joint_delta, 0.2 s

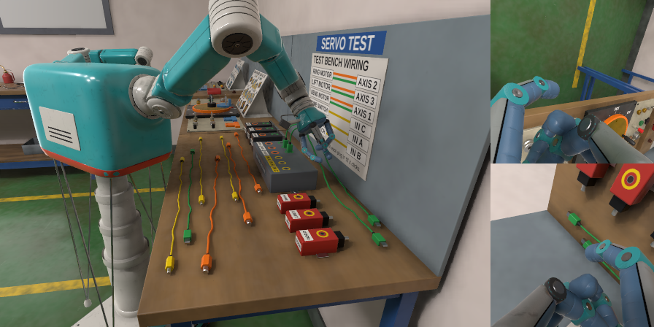R joints 45 131 -68 125 72 -84 -4, 185 -687 1000, -25 -66 -71, 85 20 -48, 0, tips 0 26 79, 25 0 123, 0 25 123, 15 0 92. L joints 85 71 -68 115 69 -107 -22, 484 359 1030, 32 47 -82, -25 88 41, 0, tips 0 -26 79, 25 0 123, 0 -25 124, 15 0 92. Torso joints 404. Base. Camera -492 -868 1256, 78 49 -39, 54 -84 0

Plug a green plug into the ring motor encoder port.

R489487475460483550481500t500497506i500500500m500500500r503500492 Lt500503506i500500500m500500500r503500491 B500500500
